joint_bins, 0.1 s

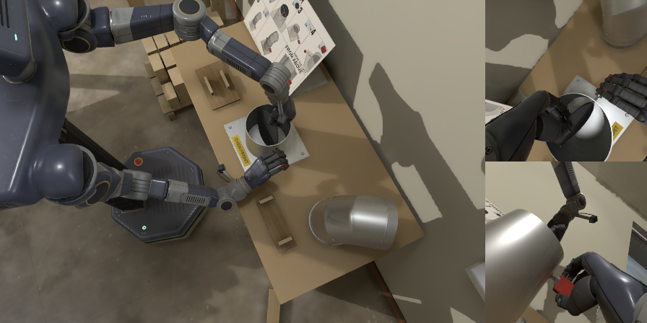R joints -45 13 66 58 124 -58 -147, 591 -131 890, 91 30 -29, 24 21 95, 31, tips 15 23 124, 21 70 125, 4 68 125, -13 65 122, -27 66 109. L joints -1 81 -87 43 77 -77 42, 587 -20 946, -46 -1 -89, -88 7 46, 0, tips 15 -43 124, 21 -60 123, 4 -55 125, -12 -53 121, -27 -57 109. Torso joints 632. Base. Camera 426 -457 1967, 3 30 -95, 98 -18 -2

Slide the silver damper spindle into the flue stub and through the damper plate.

125 127 129 129 131 129 126 42 128 128 128 128 128 128 128 128 128 128 128 128 128 128 128 128 128 128 128 128 128 128 0 128 128 128 128 128 128 128 128 128 128 128 128 128 128 128 128 128 128 128
